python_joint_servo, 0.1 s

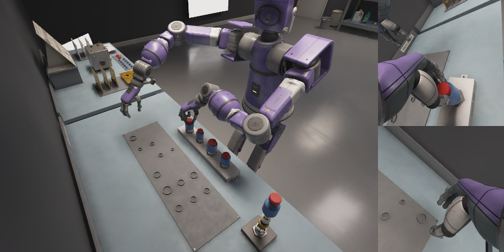R joints 112 52 -120 80 85 -34 25, 592 -301 162, -1 0 -100, 98 17 -1, 50, tips 15 14 124, 24 80 126, 7 79 126, -10 40 66. L joints 72 12 -87 111 33 -72 48, 351 -144 105, 3 2 -100, -65 76 0, 28, tips 15 -24 124, 24 -66 125, 5 -68 125, -10 -43 56. Torso joints 518. Base. Camera 814 573 789, -41 -64 -65, -83 55 -2
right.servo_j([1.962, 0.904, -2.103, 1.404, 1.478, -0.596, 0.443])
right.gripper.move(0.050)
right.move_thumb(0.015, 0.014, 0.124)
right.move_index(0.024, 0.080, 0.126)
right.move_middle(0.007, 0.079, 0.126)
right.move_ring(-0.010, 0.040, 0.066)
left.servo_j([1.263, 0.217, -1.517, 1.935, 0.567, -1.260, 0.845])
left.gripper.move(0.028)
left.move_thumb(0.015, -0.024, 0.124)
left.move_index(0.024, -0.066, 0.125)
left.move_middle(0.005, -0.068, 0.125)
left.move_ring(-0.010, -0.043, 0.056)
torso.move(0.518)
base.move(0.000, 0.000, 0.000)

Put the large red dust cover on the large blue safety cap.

right.servo_j([1.960, 0.902, -2.104, 1.403, 1.478, -0.595, 0.445])
right.move_middle(0.007, 0.080, 0.126)
right.move_ring(-0.010, 0.040, 0.065)
left.servo_j([1.267, 0.218, -1.513, 1.935, 0.575, -1.259, 0.840])
left.gripper.move(0.012)
left.move_thumb(0.016, -0.044, 0.119)
left.move_index(0.022, -0.057, 0.122)
left.move_middle(0.005, -0.058, 0.122)
left.move_ring(-0.010, -0.042, 0.056)
